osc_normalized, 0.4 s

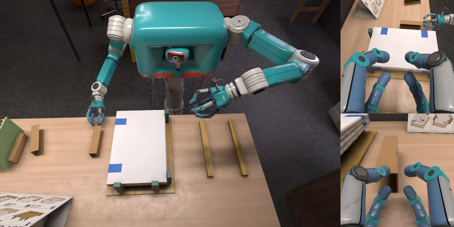R 274 -459 52, 98 -1 -19, -14 -70 -70, 32, tips 0 -22 123, 22 0 123, 0 23 123, -22 0 123. L 446 29 392, 5 -83 -56, -67 -44 59, 34, tips 0 24 123, 24 0 123, 0 -24 123, -24 0 123. Base. Camera 854 -98 955, -57 5 -82, 6 100 2

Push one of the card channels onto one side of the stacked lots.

[0.149, -0.004, -0.004, 0.000, 0.000, 0.000, 0.50, 0.000, 0.000, 0.000, 0.000, 0.000, 0.000, 0.000, 0.000, 0.000, 0.000, 0.000, 0.000, 0.000, 0.000, 0.000, 0.000, 0.000, 0.000, 0.46, 0.000, 0.000, 0.000, 0.000, 0.000, 0.000, 0.000, 0.000, 0.000, 0.000, 0.000, 0.000, 0.000, 0.000, 0.000]
